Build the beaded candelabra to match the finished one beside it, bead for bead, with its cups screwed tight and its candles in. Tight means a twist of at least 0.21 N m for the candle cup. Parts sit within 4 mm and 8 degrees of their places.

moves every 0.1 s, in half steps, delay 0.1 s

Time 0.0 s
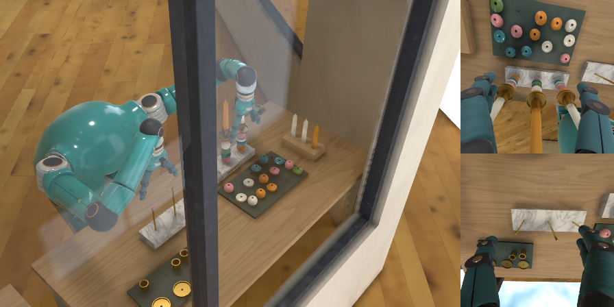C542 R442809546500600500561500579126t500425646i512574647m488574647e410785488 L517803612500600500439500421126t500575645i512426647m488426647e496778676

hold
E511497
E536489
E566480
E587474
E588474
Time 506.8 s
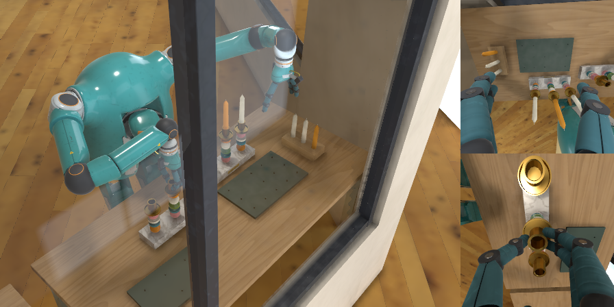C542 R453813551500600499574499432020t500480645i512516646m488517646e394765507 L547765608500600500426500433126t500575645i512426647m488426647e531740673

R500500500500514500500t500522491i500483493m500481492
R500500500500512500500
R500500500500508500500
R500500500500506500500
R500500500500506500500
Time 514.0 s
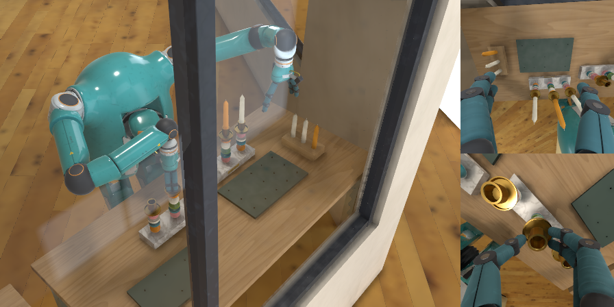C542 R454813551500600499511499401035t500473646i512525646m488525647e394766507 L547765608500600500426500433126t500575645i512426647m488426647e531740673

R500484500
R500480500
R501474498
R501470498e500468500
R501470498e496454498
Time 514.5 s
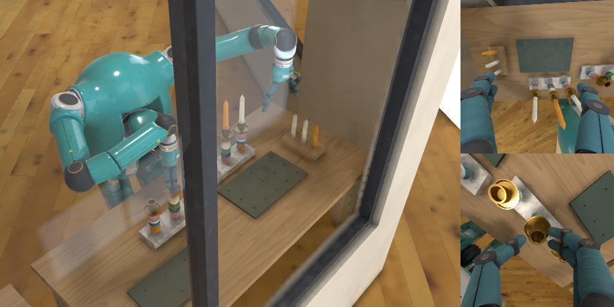C542 R454807551501600500511500401035t500473646i512525646m488525647e394763507 L547765608500600500426500433126t500575645i512426647m488426647e531740673

R497470496500498500500
R493474487500492500500
R485478477500486500500
R479486465500480500500
R473494455500474500500
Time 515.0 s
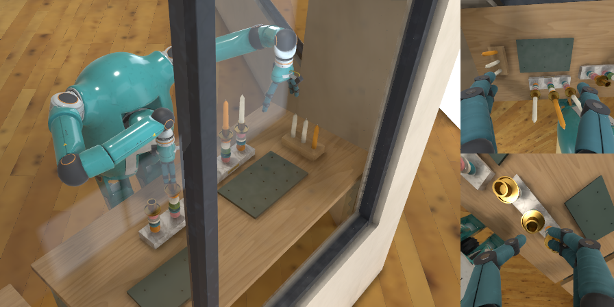C542 R451800547501600499518499402035t500473646i512525646m488525647e391755506 L547765608500600500426500433126t500575645i512426647m488426647e531740673

R469496451500470500500
R468496448499468502500
R466496447499468502500
R464494446500468500500
R464496446500468500500
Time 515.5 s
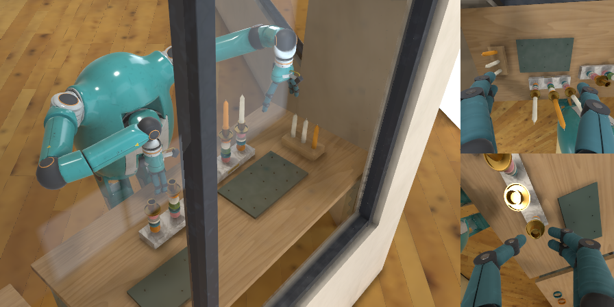C542 R443799533501600500546499411035t500473646i512525646m488525647e377756503 L547765608500600500426500433126t500575645i512426647m488426647e531740673

R466496447500468500500
R468496448499468502500
R470494447499468502500
R470496447500468500500
R467496446500468500500
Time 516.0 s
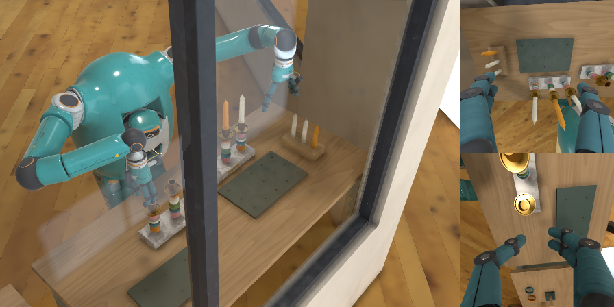C542 R433798519501600500571499429035t500473646i512525646m488525647e363755502 L547765608500600500426500433126t500575645i512426647m488426647e531740673

R467496446499468502500
R466494447499468502500
R467494446500468500500
R469494446500468500500
R472496453500472500500
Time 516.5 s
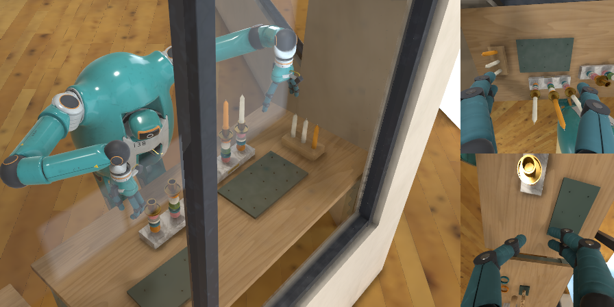C542 R424796504500600500589500454035t500473646i512525646m488525647e352755503 L547765608500600500426500433126t500575645i512426647m488426647e531740673

R476498463500478500500e477490506
R481498475499484502500
R489498486499490502500
R495500493
R499500497498498499500
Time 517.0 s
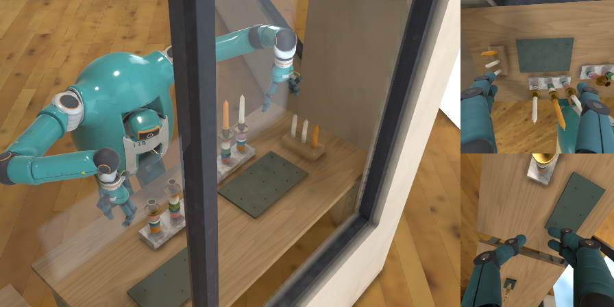C542 R419796496500600500595500469035t500473646i512525646m488525647e347753504 L547765608500600500426500433126t500575645i512426647m488426647e531740673

hold
R500500500500500500500
Lt500496500i500504500m500504500
L504504506t500488500i500512500m500512500
L507510513500498500500t500488500i500512500m500512500e496496518
L510518525t500490500i500511500m500511500
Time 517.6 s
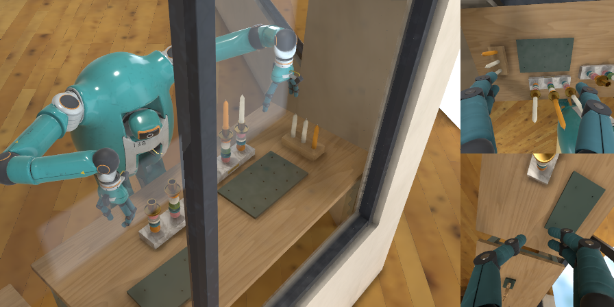C542 R419796496500600500595500470035t500473646i512525646m488525647e346753504 L547766608500600500426500433123t500571646i512431647m488431647e531740673

L515526537500496500500t500493500i500511500m500511500e489490546
L521536548500494500500t500494500i500511500m500511500
L525536557500494500500t500494500i500511500m500511500
L525536562500494500500t500494500i500511500m500511500
L523538561500494500500t500493500i500511500m500511500
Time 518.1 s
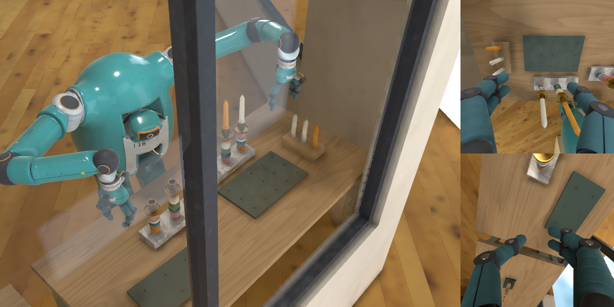C542 R419796496500600500595500470035t500473646i512525646m488525647e346753504 L552773619500600500429500430091t500557646i512448647m488448647e528739685

L523538558500496500500t500492500i500511500m500511500
L525540557500494500500t500491500i500512500m500512500
L525542557500494500500t500491500i500505500m500505500
L524542559500494500500t500491500i500505500m500505500
L523540561500494500500t500492500i500503500m500503500
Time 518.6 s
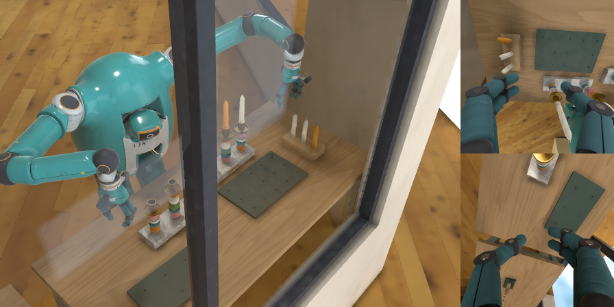C542 R419796496500600500595500470035t500473646i512525646m488525647e346753504 L559784635500600500433500426065t500546646i512464647m488464647e522739699

L523540561500494500500i500501500m500501500
L525540562500494500500t500495499i500506499m500506499
L526540560501494498500i500502500m500502500
L524542554501496498500t500495499i500504499m500504499
L524546550500496500500t500488498i500508499m500508499
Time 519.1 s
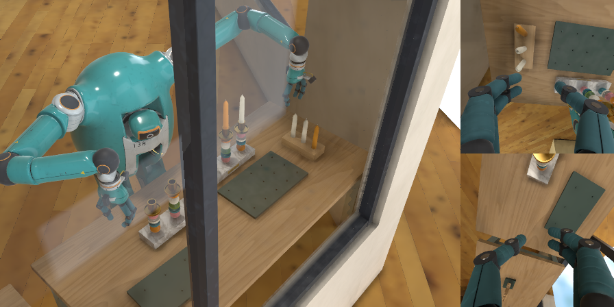C542 R419796496500600500595500470035t500473646i512525646m488525647e346753504 L566796652500600500437500422051t500537645i512468646m488468646e516738708

L521552544t500498500i500499500m500499500
L517556538
L514554529
L510548521
L506536514
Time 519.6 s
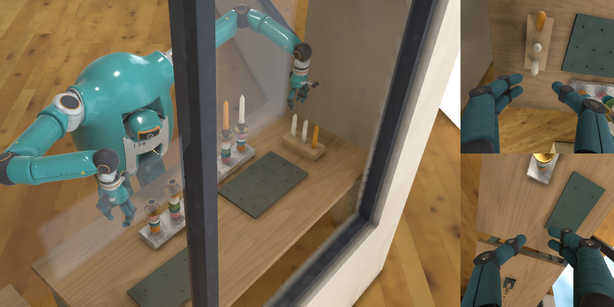C542 R419796496500600500595500470035t500473646i512525646m488525647e346753504 L571810664499600500438500421047t500533645i512468646m488468646e514738710

L504522509
hold
L500502500
hold
L500500500
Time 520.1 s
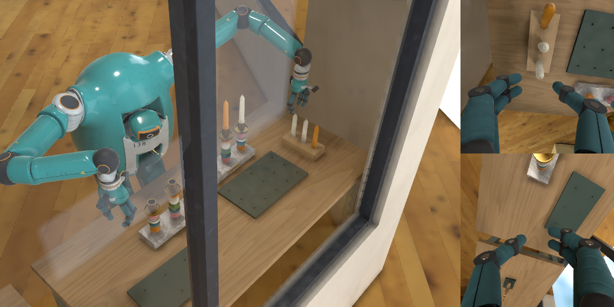C542 R419796496500600500595500470035t500473646i512525646m488525647e346753504 L572815666500600500438500421049t500534645i512467647m488467647e515739710

hold
L498504499500498500500
L499508497
L498514495
L498520495
L498528495
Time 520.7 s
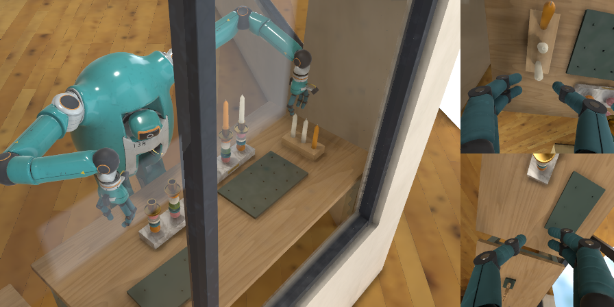C542 R419796496500600500595500470035t500473646i512525646m488525647e346753504 L572818665500600500439500421049t500534645i512467647m488467647e515739710

L499534493498500499500
L496536494
L497536496
L499538497
L500538500
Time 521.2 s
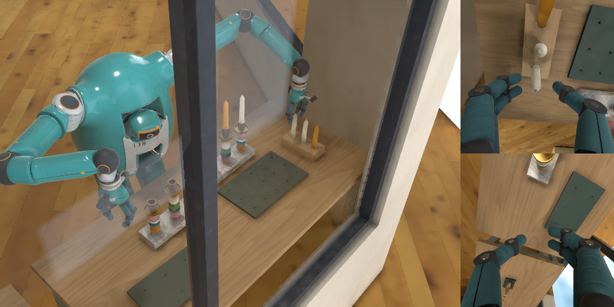C542 R419796496500600500595500470035t500473646i512525646m488525647e346753504 L571827664500600499439500421049t500534645i512467647m488467647e517742708

L500536500
L500534500
L500530500
L499524502
L501516503
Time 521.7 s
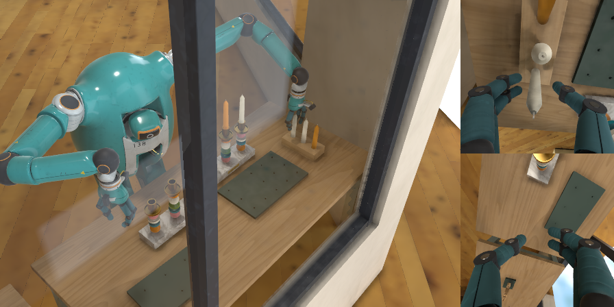C542 R419796496500600500595500470035t500473646i512525646m488525647e346753504 L571836664500600499439499421049t500534645i512467647m488467647e519745707

L500510500
L500506500
hold
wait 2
Lt500496500i500505500m500505500
hold
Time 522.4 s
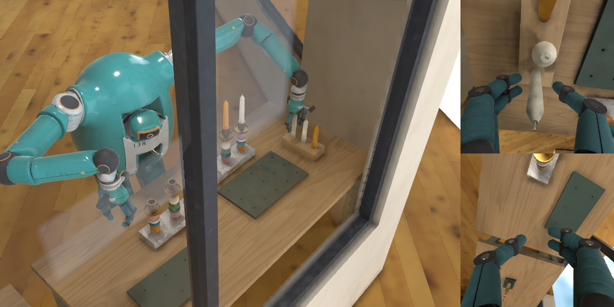C542 R419796496500600500595500470035t500473646i512525646m488525647e346753504 L571839664500600499439500421049t500534645i512467647m488467647e520746706

Lt500496500i500505500m500505500
Lt500496500i500505500m500505500
Lt500496500i500505500m500505500
Lt500496500i500505500m500505500
Lt500496500i500505500m500505500
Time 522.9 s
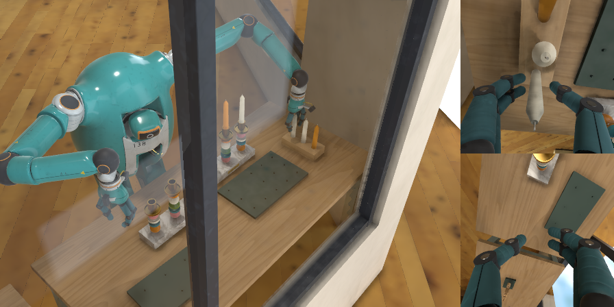C542 R419796496500600500595500470035t500473646i512525646m488525647e346753504 L571839664500600499439500421036t500528645i512474647m488474647e520746706

Lt500496500i500505500m500505500
Lt500496500i500505500m500505500
Lt500496500i500505500m500505500
Lt500496500i500505500m500505500
Lt500496500i500505500m500505500
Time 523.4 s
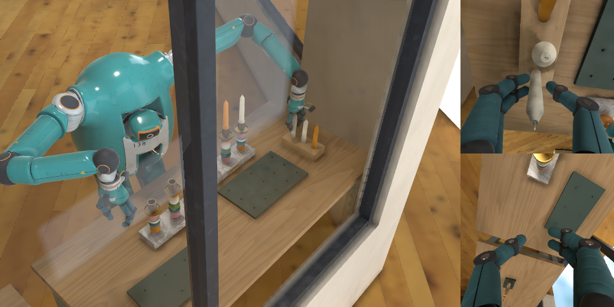C542 R419796496500600500595500470035t500473646i512525646m488525647e346753504 L571839664500600499439500421024t500522645i512481647m488481647e520746706

Lt500496500i500505500m500505500
Lt500496500i500505500m500505500
Lt500496500i500505500m500505500
Lt500496500i500505500m500505500
Lt500499500i500501500m500501500
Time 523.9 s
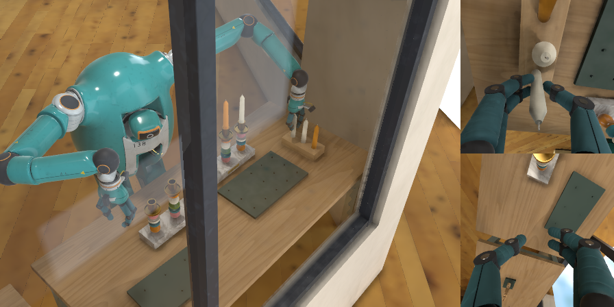C542 R419796496500600500595500470035t500473646i512525646m488525647e346753504 L571839664500600499439500421012t500517645i512488647m488487647e520746706

Lt500496498i500503498m500504498
Lt500492497i500506497m500507497
Lt500489495i500508496m500508496
Lt500490496i500507497
L500498500t500490496i500507497m500508497
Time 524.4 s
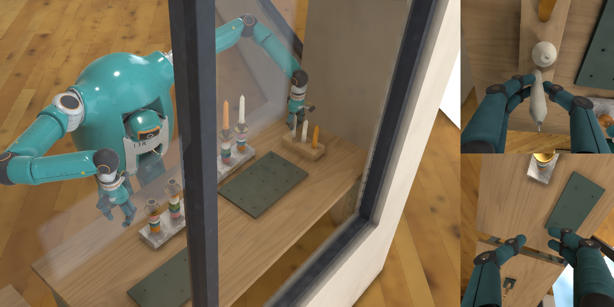C542 R419796496500600500595500470035t500473646i512525646m488525647e346753504 L571839664500600499439500421009t500516645i512489646m488489646e520746706

L500496500
L500492500
L500488500
L500486500
L500486500
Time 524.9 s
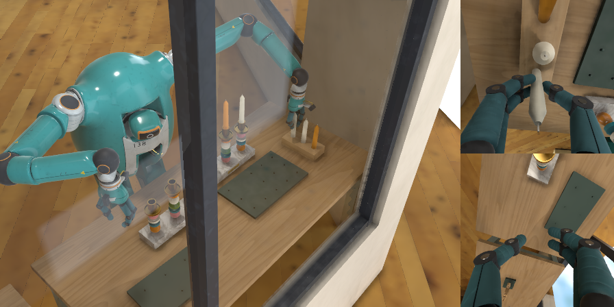C542 R419796496500600500595500470035t500473646i512525646m488525647e346753504 L571837664500600499439500421009t500515645i512489646m488489646e519745707

L500486500
L498486499
L498486499
L501484498
L501480498
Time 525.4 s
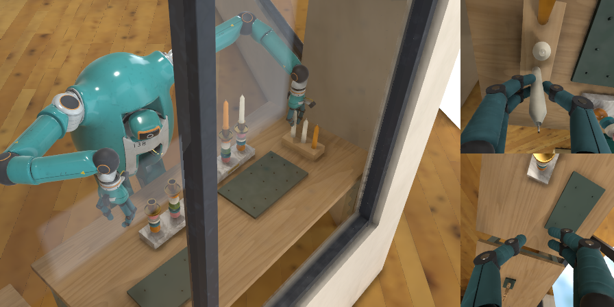C542 R419796496500600500595500470035t500473646i512525646m488525647e346753504 L571833664500600499439500421009t500515645i512489646m488489646e518744707

L500476500
L499470502
L501464503
L500462500
L500462500
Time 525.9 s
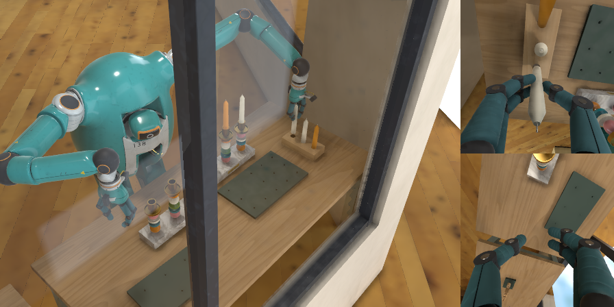C542 R419796496500600500595500470035t500473646i512525646m488525647e346753504 L571825664500600499439500421009t500515645i512489646m488489646e517741709

L499468502
L502476501
L501488498
L500496500
hold
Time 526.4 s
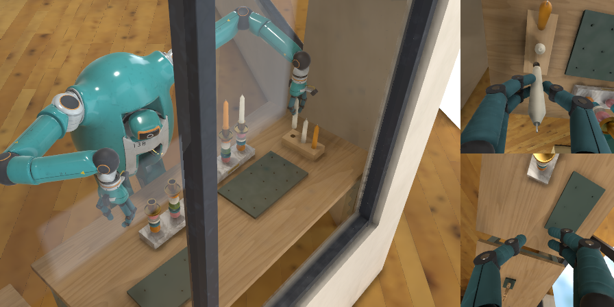C542 R419796496500600500595500470035t500473646i512525646m488525647e346753504 L571818664500600499439499421009t500515645i512489646m488489646e515739710

hold
R496500498 L498494495
R493500496 L495484488
R488502492 L490470479501504498500
R484502488 L487458471501506498500
R478502482 L481448462502506501500
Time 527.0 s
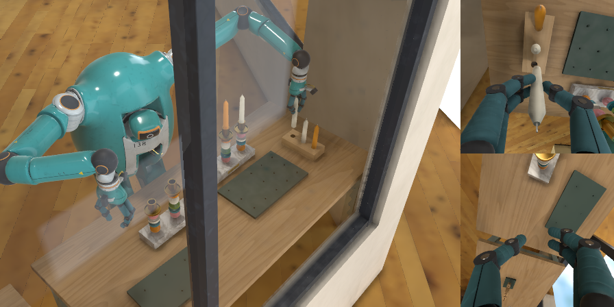C542 R417796495500600500595500470035t500473646i512525646m488525647e345753505 L570815661501600500438500422009t500515645i512489646m488489646e515739710

R476502481 L477442457501508503500
R476502481 L476442454500510500500
R474502480 L475448452500510500500
R474502480 L470456447502510501500i500506498m500509496
R474502480 L465464445502512501500
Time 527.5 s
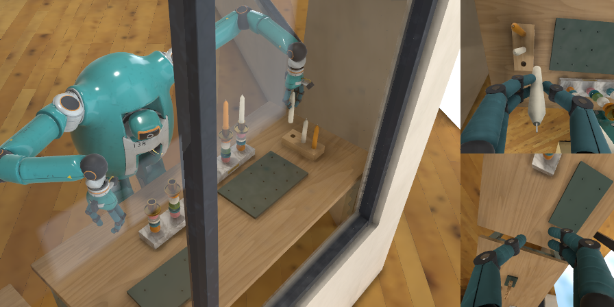C542 R411796490500600500595500470035t500473646i512525646m488525647e339752506 L564800650501600500432501427009t500515645i512489646m488489646e516738708

R474502480 L464472442499514502500e517500475
R475500479 L463476439499514502500
R478502478 L460476436500514500500
R477508479 L459482435502516501500
R475502479 L460478436500516500500
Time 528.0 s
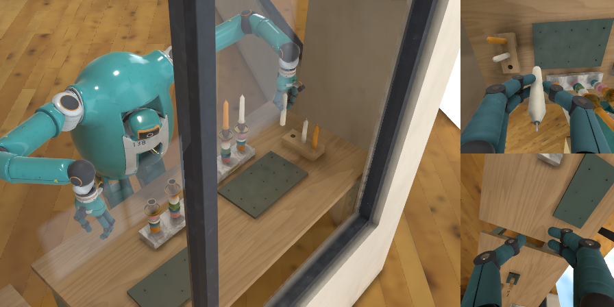C542 R404797485500600500595500470035t500473646i512525646m488525647e335751509 L554792633500600501423501436009t500515645i512489646m488489646e521740700

R472500480 L461480438499514502500
R473502482 L460484438499512502500
R474502480 L458486437500512500500
R477502479 L452490438500512500500
R474502480 L450492439500512500500e516500450
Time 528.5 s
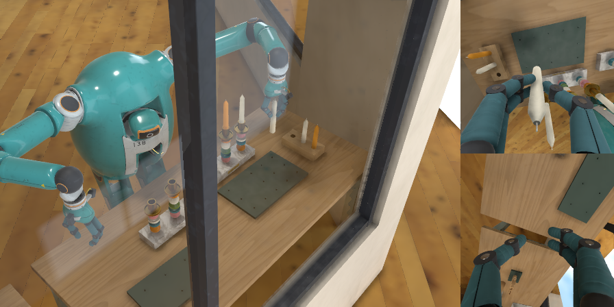C542 R397798479500600500595500470035t500473646i512525646m488525647e330750511 L543787616500600501415501447009t500515645i512489646m488489646e528742687

R474502480 L450496439500510500500
R474502480 L449500441499510502500
R477498484 L451498442497510501500
R483504489 L451500442500510500500
R488502492 L451500442500510500500
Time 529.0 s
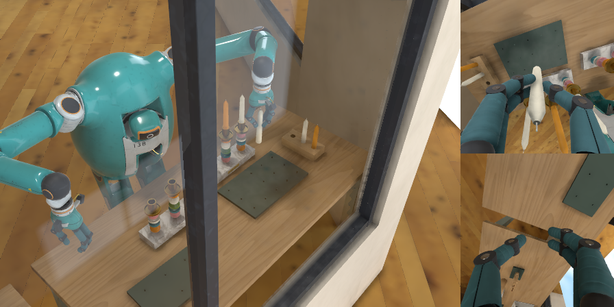C542 R390798474500600500595500470035t500473646i512525646m488525647e327749513 L528786599500600500410500456009t500515645i512489646m488489646e532743672

R492500494 L449500441500510500500
L449498441497510501500e497496434
L449500441499510502500
R500500500 L449500441500510500500
L450504439500510500500
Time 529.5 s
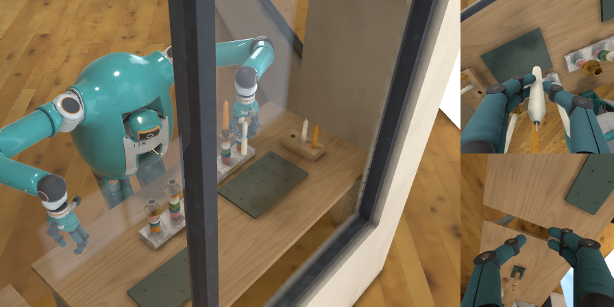C542 R388798473500600500595500470035t500473646i512525646m488525647e326748513 L514785583500600500406500465009t500515645i512489646m488489646e532743654

L450500439498510499500
L451500442498510499500
L451500442500510500500
L451500442499510502500
L450500439499510502500
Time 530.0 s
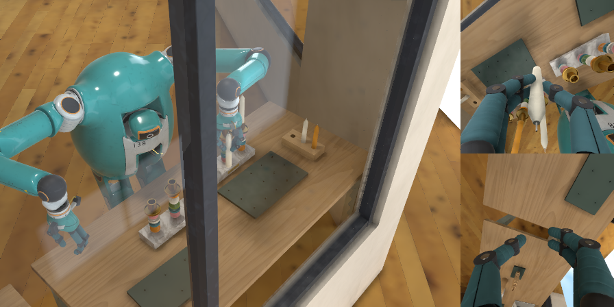C542 R388798473500600500595500470035t500473646i512525646m488525647e326748513 L501786567500600501404501474009t500515645i512489646m488489646e527744634

L448498438500510500500
L447498440498510499500
L446498442498510499500
L446500442500510500500
L447500440500512500500
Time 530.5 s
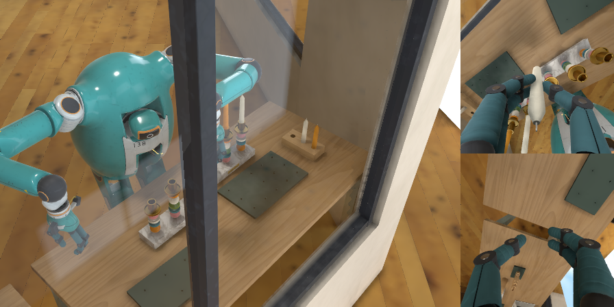C542 R388798472500600500595500470035t500473646i512525646m488525647e326748513 L486786550500600501401500483009t500515645i512489646m488489646e517743615

L447500440498512499500
L447500440497510501500
L448500447497508501500
L448502456500510500500
L448506470500510500500
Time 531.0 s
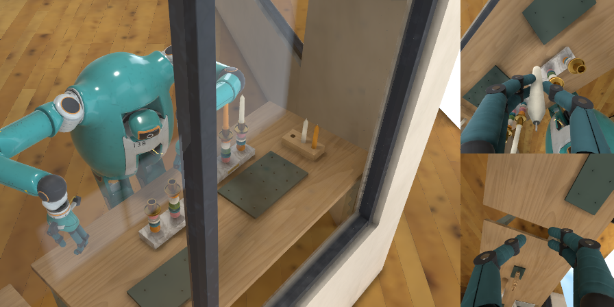C542 R388798472500600500595500470035t500473646i512525646m488525647e326748513 L471786534500600500400500493009t500515645i512489646m488489646e502742600

L446508482498510499500
L446510496498510499500
L446508505500508500500
L447506507500508500500
L447504507499510502500
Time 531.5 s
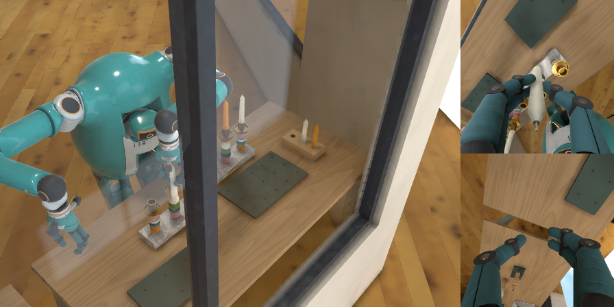C542 R388798472500600500595500470035t500473646i512525646m488525647e326748513 L456788530500600501400500502009t500515645i512489646m488489646e493743593

L446508509499510502500
L449508508500508500500
L452508507500508500500
L462506505500506500500
L473504505500504500500
